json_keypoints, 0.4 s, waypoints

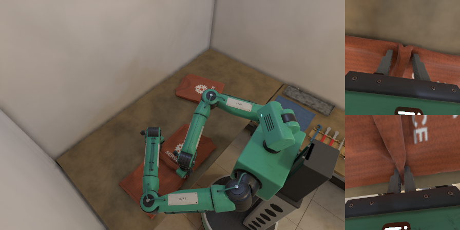R 375 223 24, 0 -1 -100, -10 -100 1, 8. L 614 200 28, 0 0 -100, -10 -99 0, 41. Base. Camera 95 648 1242, 40 -48 -78, -79 -61 -3
{"right": {"points": [374.9, 224.0, 144.3, 376.2, 237.2, 24.2, 373.6, 209.5, 24.4]}, "left": {"points": [614.6, 200.2, 148.2, 611.2, 170.0, 28.1, 617.5, 230.8, 28.2]}, "base": [0.0, 0.0, 0.000]}

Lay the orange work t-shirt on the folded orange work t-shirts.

{"right": {"points": [375.0, 224.3, 143.8, 376.1, 235.9, 23.7, 373.7, 211.2, 23.9]}, "left": {"points": [615.1, 200.9, 138.0, 611.7, 172.1, 18.0, 617.7, 229.9, 18.0]}, "base": [0.0, -0.2, 0.000]}
